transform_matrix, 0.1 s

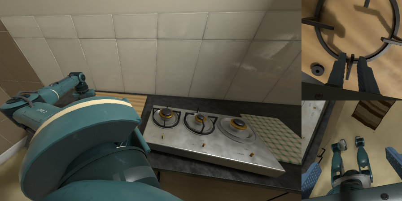R 403 -107 479, 0 0 -100, 0 -100 0, 110. L -17 753 74, 0 0 -100, 98 -22 0, 20. Base. Head 60 34. Camera 73 77 496, 41 72 -56, 87 -50 0
right matrix: 1.000 -0.001 0.001 0.403 -0.001 -1.000 0.000 -0.107 0.001 0.000 -1.000 0.479; gripper: 0.110
left matrix: 0.215 0.977 0.001 -0.017 0.977 -0.215 0.001 0.753 0.001 0.000 -1.000 0.074; gripper: 0.020
base: 0.000 0.000 0.000
head: 1.051 0.599

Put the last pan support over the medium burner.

right matrix: 1.000 -0.001 0.000 0.403 -0.001 -1.000 0.000 -0.107 0.000 0.000 -1.000 0.479
left matrix: 0.215 0.977 0.001 -0.017 0.977 -0.215 0.002 0.754 0.002 0.000 -1.000 0.071
